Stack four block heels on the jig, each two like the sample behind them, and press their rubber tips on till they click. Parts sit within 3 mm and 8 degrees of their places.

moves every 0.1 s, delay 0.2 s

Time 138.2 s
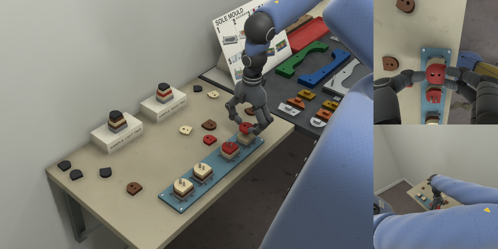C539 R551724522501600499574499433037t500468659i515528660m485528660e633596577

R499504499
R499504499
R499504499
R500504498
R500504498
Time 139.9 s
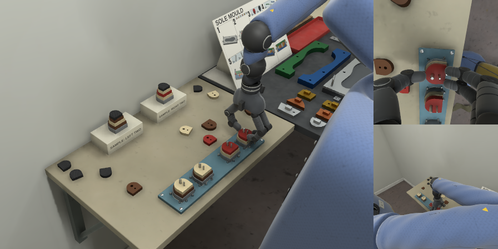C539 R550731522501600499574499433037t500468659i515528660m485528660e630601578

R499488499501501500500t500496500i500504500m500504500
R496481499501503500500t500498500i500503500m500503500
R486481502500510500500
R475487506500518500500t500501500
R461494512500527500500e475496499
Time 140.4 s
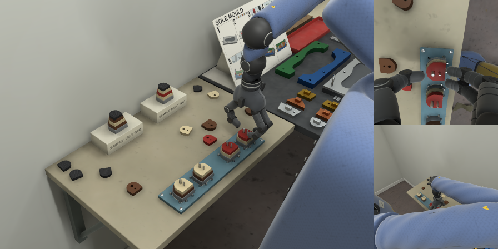C539 R549725522500600500572500430045t500465659i515532660m485532661e630596577

R451500516500535500500e466500499
R443506518500540500500e459507500
R442512518500541500500e457513501
R442514518501541501500t500500499e456516500
R446514516501538501500e460517499
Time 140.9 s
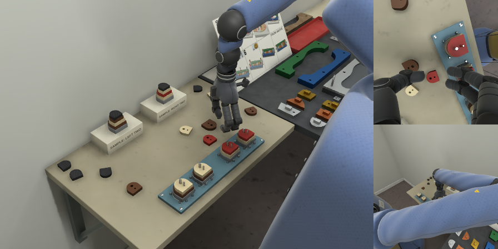C539 R525725530501600499520498402044t500466659i515532660m485532661e609597576

R457514513501531501500e468517499
R468514509501523501500
R482511505501513501500
R492509502501506501500
R498506500
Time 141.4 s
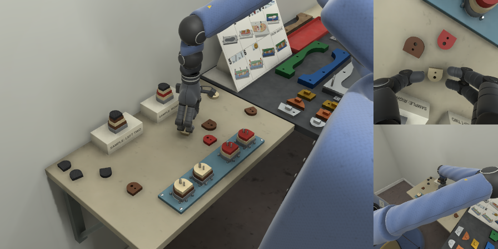C539 R501733537501600499464499407044t500466658i515532660m485532661e592604575

R500504499
R500502499500500501500
hold
hold
R501499499
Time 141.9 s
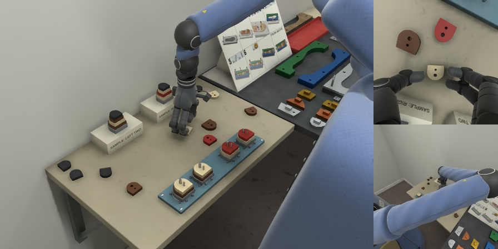C539 R500736538500600499461499408044t500466658i515532660m485532661e592606575

hold
R500499499
hold
R500502498
R500505498
R500507498
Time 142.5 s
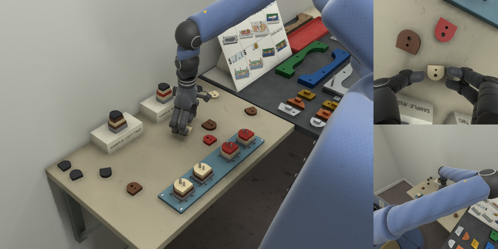C539 R500737538499600499461499408044t500466658i515532660m485532661e592606575

R500507497
hold
R500500498
hold
hold
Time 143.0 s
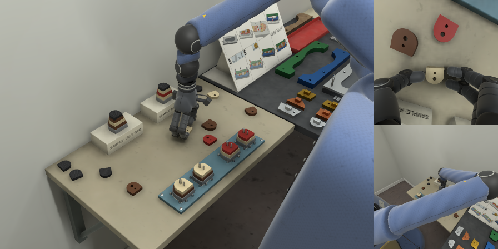C539 R500740537500600499461499408044t500466658i515532660m485532661e591608576

Rt500506500i500495499m500494499
hold
Ri500495500
Rt500503500i500495500m500495500
Rt500503500i500495500m500495500
Rt500498500i500499500m500499500
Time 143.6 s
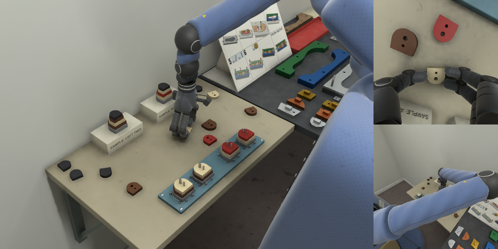C539 R500740537499600499461499408033t500471659i515527660m485527660e591608576

Rt500501499i500498499m500498499
Rt500504497i500496498m500496498
Rt500507497i500495498m500495498
hold
Rt500508497i500493497m500493497
hold
R500497498
R501493498
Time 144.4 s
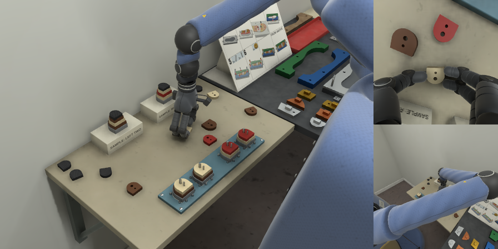C539 R500740537499600499461499408033t500471659i515526660m485526660e591608576

R507484497500501500500e509491500
R516473494500503500500e518484500
R529467490500506500500
R543468487500508500500
R553474484500510499500e548489504
